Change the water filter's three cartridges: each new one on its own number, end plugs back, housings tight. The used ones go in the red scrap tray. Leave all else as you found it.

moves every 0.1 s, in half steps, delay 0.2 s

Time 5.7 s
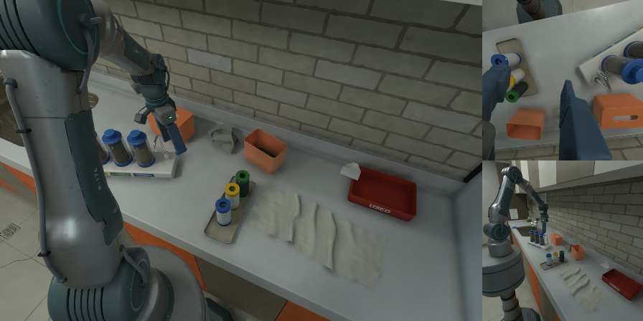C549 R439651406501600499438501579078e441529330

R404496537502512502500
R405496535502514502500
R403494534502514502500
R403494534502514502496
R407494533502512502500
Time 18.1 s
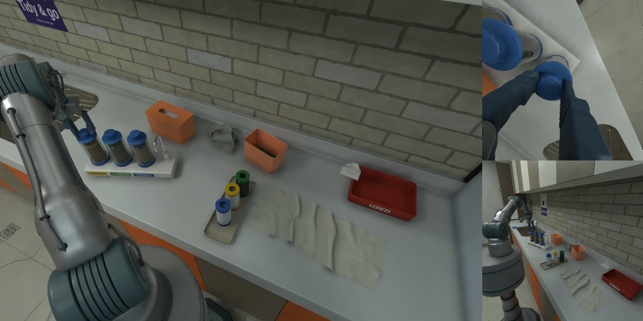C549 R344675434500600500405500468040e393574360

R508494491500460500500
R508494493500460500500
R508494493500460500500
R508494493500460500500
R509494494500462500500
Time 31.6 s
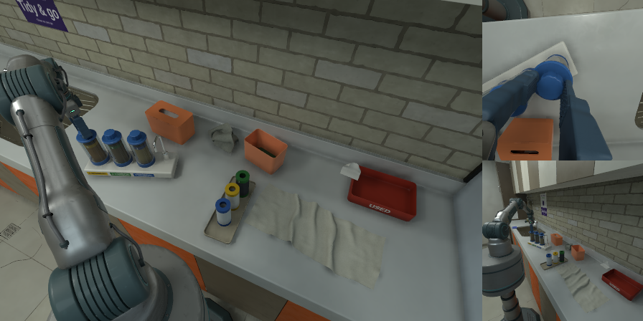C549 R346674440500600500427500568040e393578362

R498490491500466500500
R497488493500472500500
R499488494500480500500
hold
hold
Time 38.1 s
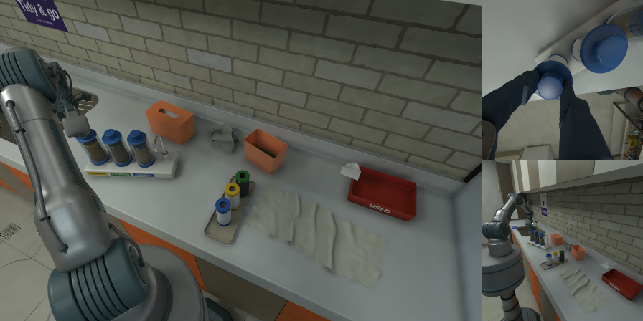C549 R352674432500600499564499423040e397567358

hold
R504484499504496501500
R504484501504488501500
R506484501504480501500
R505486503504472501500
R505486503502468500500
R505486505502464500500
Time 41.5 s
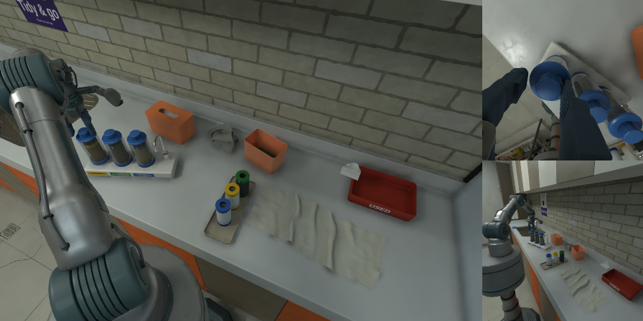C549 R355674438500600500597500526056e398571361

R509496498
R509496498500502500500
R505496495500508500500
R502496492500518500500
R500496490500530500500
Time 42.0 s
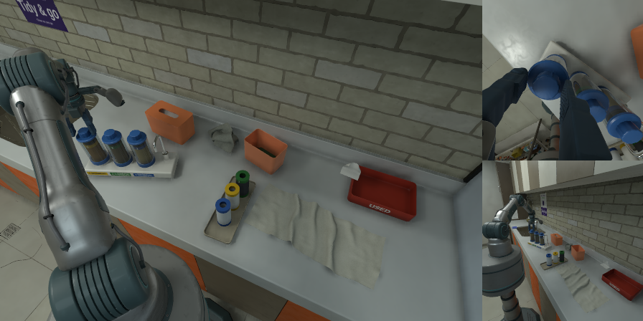C549 R356674438500600500597500526056e398570361

R503496488500540500500
R501498484500550500500
R500498482500560500500
R496498479500570500500
R496496481500578500500
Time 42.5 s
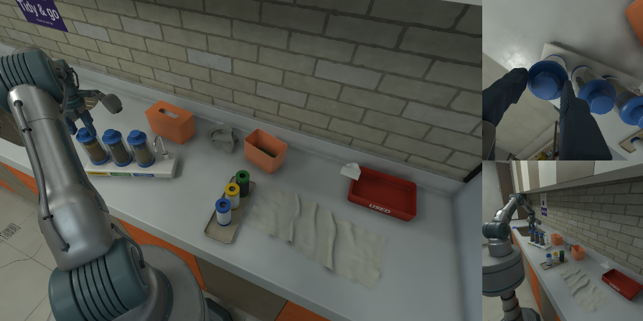C549 R356674436500600500600500498056e399569360

R494494480500582500500
R492494480498582500500
R490496481498582500500
R487496485500582500500
R484496486500580500500
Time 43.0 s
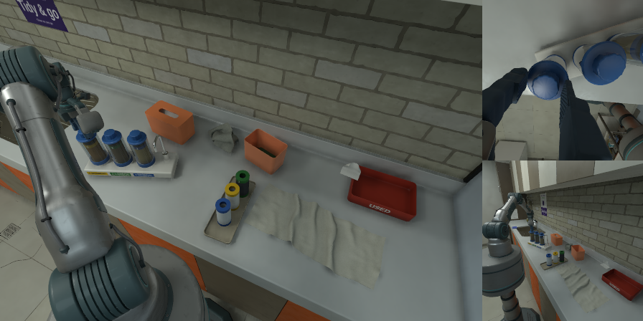C549 R355674432500600500577500436056e398566358

R484496488500580500500
R483498492500582500500
R481500494500582500500
R480498498500582502500
R480498500500580502500
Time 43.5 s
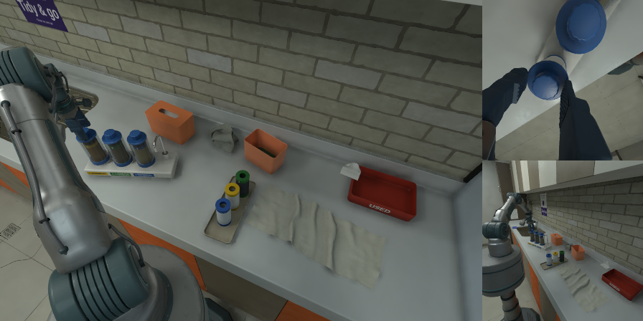C549 R351674429500600500516500401056e396566357

R483496504502580500500
R485498505500582500500
R486498507500582500500
R488496510502582502500
R488496510502580500500
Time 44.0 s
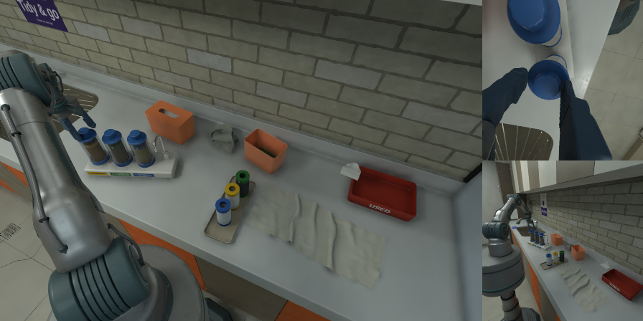C549 R346674430500600500447500415056e393570358

R490496510502580500500
R493498513500582500500
R496496518502582500500
R501498516502582500500
R503496515502580500500
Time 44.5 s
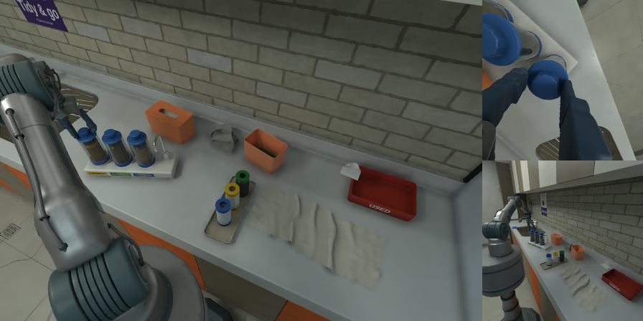C549 R343674434500600500404500471056e392574360

R505496515502580502500
R507496516502582500500
R509498514500582500500
R512496511500582500500
R514498509502580500500
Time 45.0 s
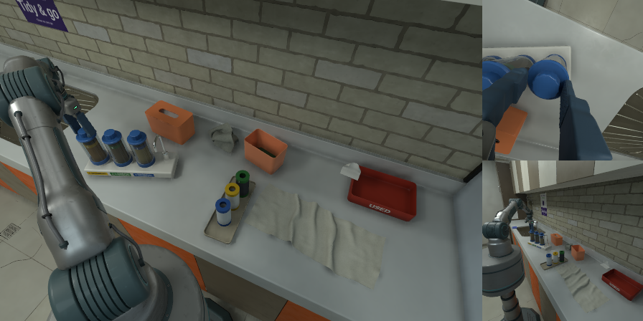C549 R343674438500600500406500535056e392579362

R517498508502580500500
R517498506500582500500
R520496504500580500500
R518496500500574498500
R517496497500568498500
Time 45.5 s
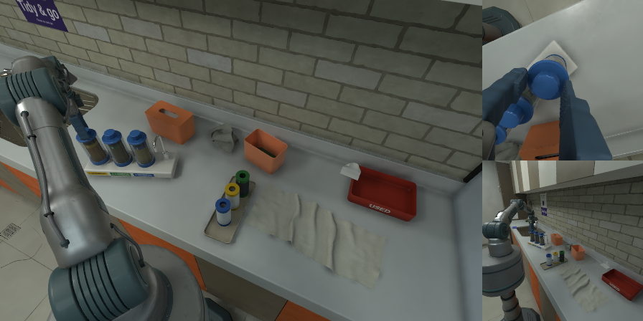C549 R347674442500600500459500591056e394580364

R513496495500558498500
R511496494502546500500
R509496496502534500500
R507496495500526500503
R504498493
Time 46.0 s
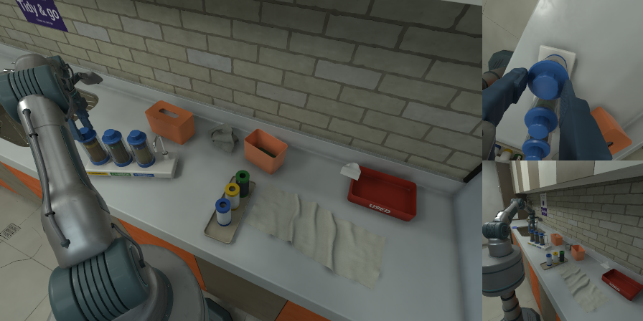C549 R350674442500600500514500599056e395578364

R500498492500504500494
R498498489
R500496490500500500487
R500496490
R500496492500500500491
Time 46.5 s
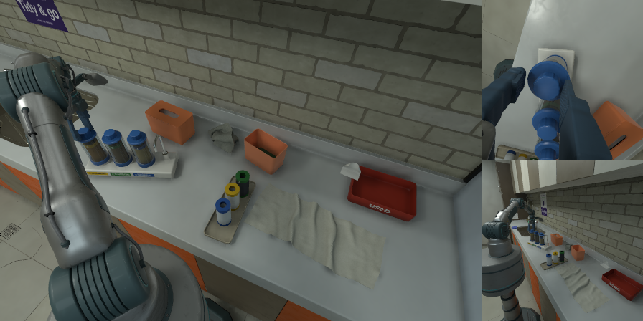C549 R351674442500600500526500597059e396577364

hold
R501496496500500500490
R501496496500500500490
R501496496500500500490
hold
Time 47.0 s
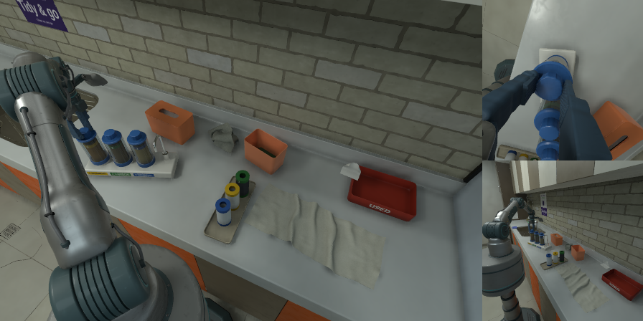C549 R351674441500600500526500597041e396576363

hold
R499496496500492500500
R499496496500486500500
R497496495500476500500
R497496497500470500500
R495496495500464500500
R495496495500462500500
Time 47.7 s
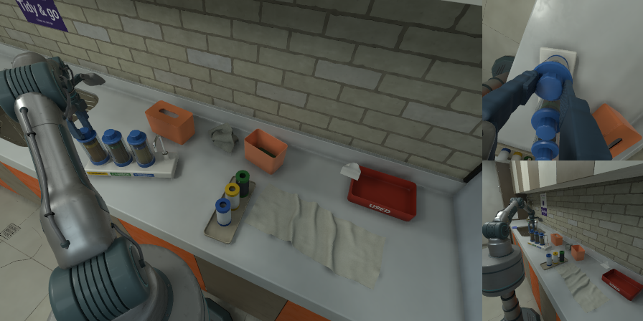C549 R350674441500600500517500599041e395577363

R495496495500460500500
R495494495500458500500
R495494493500458500500
R495494493500458500500
R495494493500460500500
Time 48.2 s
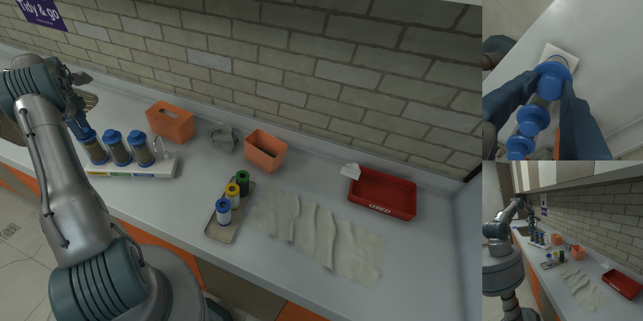C549 R348674441500600500483500599041e394577363

R496494491500460500500
R498494491500460500500
R498494491500458500500
R498494491500458500500
R498494489500460500500
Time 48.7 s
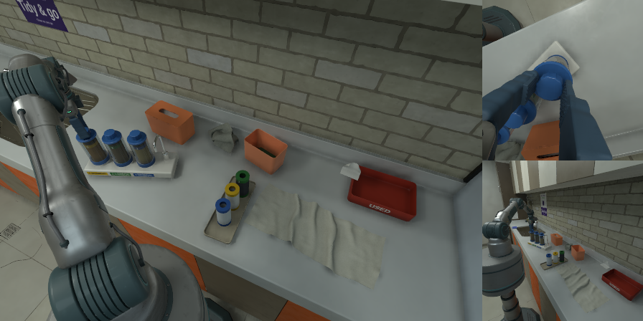C549 R347674440500600500449500586040e394578363

R498494489500460500500
R498492489500460500500
R498492489500458502500
R498492489500460502500
R498492489500460500500
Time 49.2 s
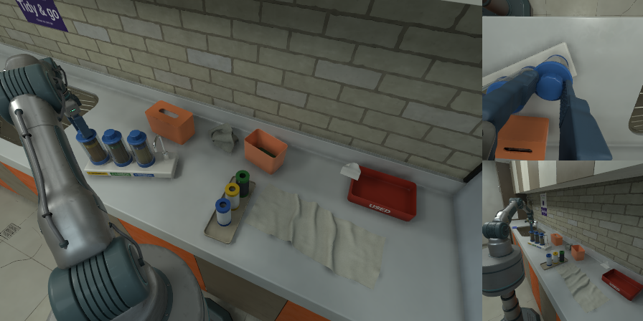C549 R345674439500600500422500563040e393577362

R498492489500460500500
R500492490500458500500
R500492490500460500500
R502492490500460500500
R502492490500460500500
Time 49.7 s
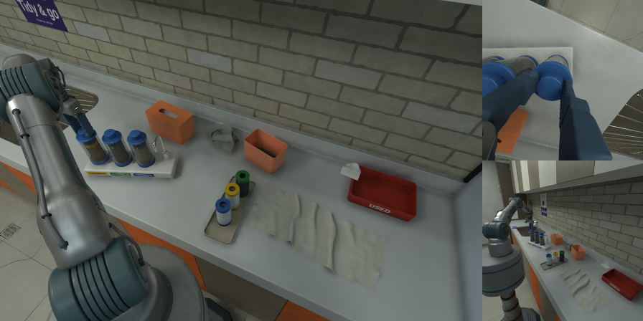C549 R344674438500600500405500531040e393576361

R502492490500462500500
R502492490500466500500
R502490492500472500500
R502490492500480500500
R501490494500490500500
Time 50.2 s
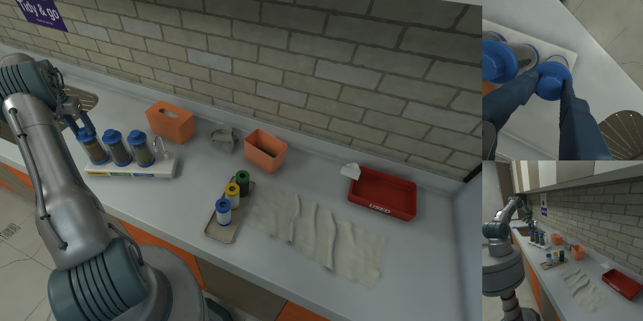C549 R344674436500600500400500497040e393574360

hold
hold
R503490495500494500500
R501490494500486500500
R502490492500476500500
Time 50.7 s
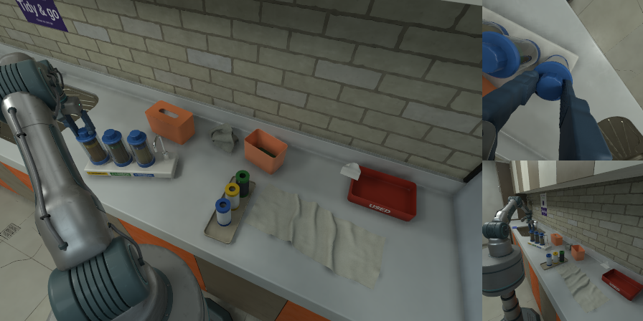C549 R344674435500600500401500488040e393574360

R502490490500470500500
R504490491500464500500
R504490489500460500500
R504490489500460500500
R504490489500460500500
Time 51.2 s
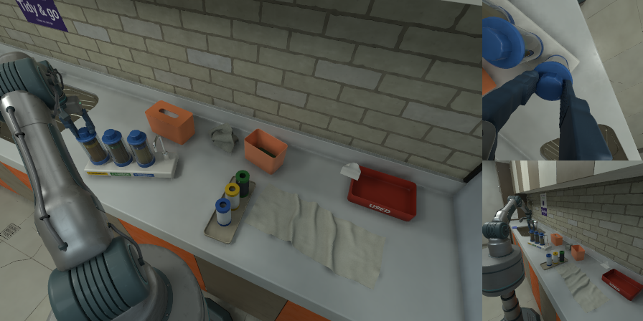C549 R345674434500600500407500464040e393573359

R504490491498460500500
R504490491498460500500
R506492491500460500500
R506492491500458500500
R508492491500458500500
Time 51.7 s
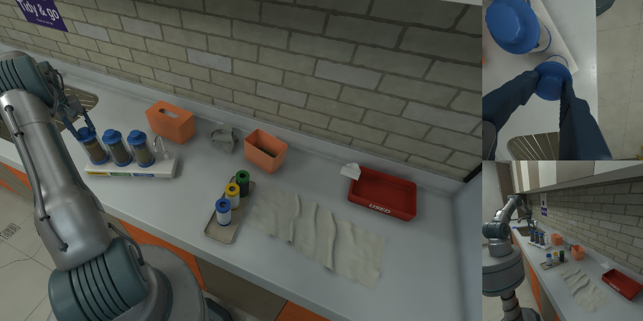C549 R345674433500600500425500434040e393571359

R508492493500460498500
R508492493500460498500
R507492495500460500500
R507492495500460500500
R507492495500460500500
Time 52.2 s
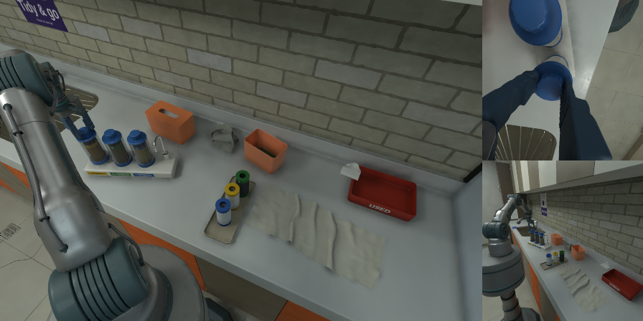C549 R347674431500600500454499411040e394569358

R507492495500460500500
R507492495500460500500
R507492495500460500500
R507492495500460500500
R507492497502462498500
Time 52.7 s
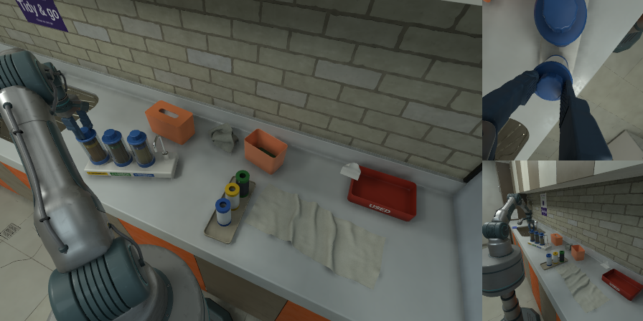C549 R349674431499600499487499401040e395568358

R507492497502466498500
R505492497502472500500
R504492499502480500500
R502492498502488500500
hold
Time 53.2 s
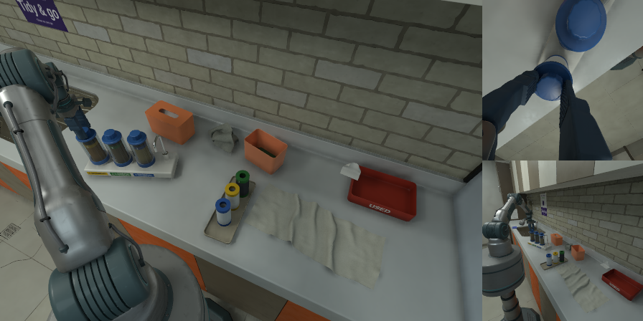C549 R350674431500600499517499401040e396567358

hold
R500492498502494500500
R502492498502486500500
R504492499502478500500
R506492499502472500500
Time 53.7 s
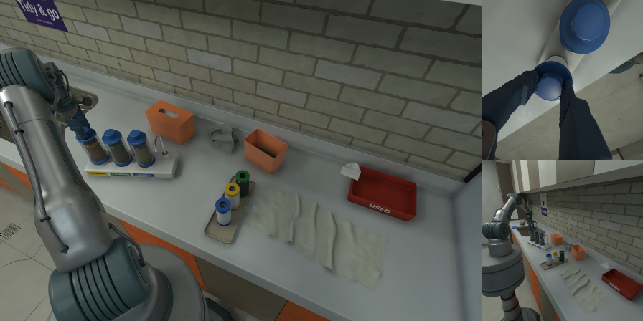C549 R350674431500600499523499403040e396567358

R506492499502466500500
R508492500502462500500
R506492501502460500500
R506492501502460500500
R506492501502460500500
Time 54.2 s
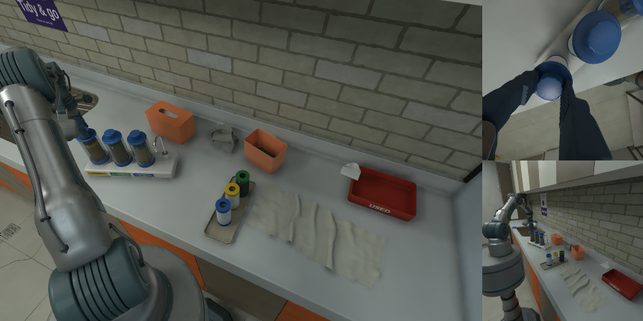C549 R352674432500600499549499413040e397567358

R506492501502460500500
R506492501502460500500
R505492503502460500500
R505492503502460500500
R503488503502460500500
